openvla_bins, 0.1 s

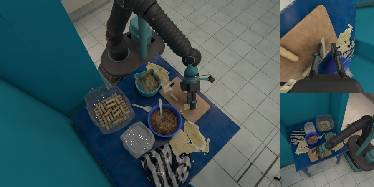R 250 56 760, 14 89 44, 12 43 -90, 24. Camera 764, -4 -41 -91

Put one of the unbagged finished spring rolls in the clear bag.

128 126 130 128 128 128 63
